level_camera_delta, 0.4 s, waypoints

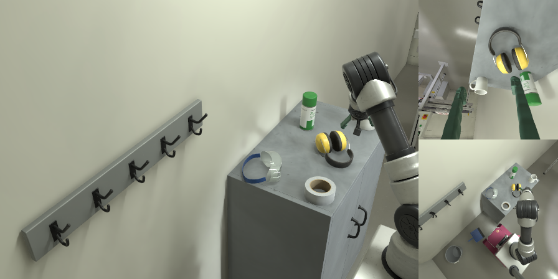R 551 1005 1507, 24 74 63, -97 18 16, 96. Camera 1212, -2 58 82, 100 3 0

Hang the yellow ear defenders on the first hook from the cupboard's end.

R515555492492489521500
